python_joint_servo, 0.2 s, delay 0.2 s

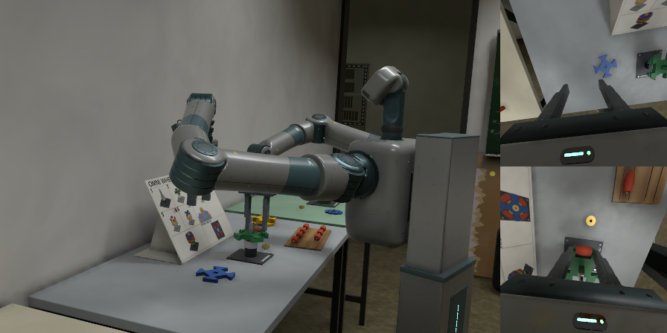R joints 104 6 -105 102 -79 74 -17, 507 76 100, 0 0 -100, -94 -35 0, 52. L joints 116 80 -87 125 -70 110 -111, 400 444 263, 0 0 -100, 34 -94 0, 75. Torso joints 655. Base. Camera -627 1360 540, 67 -73 -13, -73 -68 4
right.servo_j([1.816, 0.104, -1.831, 1.788, -1.376, 1.295, -0.299])
right.gripper.move(0.052)
left.servo_j([2.018, 1.397, -1.522, 2.176, -1.216, 1.918, -1.945])
left.gripper.move(0.075)
torso.move(0.655)
base.move(0.000, 0.000, 0.000)

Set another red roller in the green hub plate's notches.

right.servo_j([1.834, 0.114, -1.811, 1.791, -1.354, 1.316, -0.342])
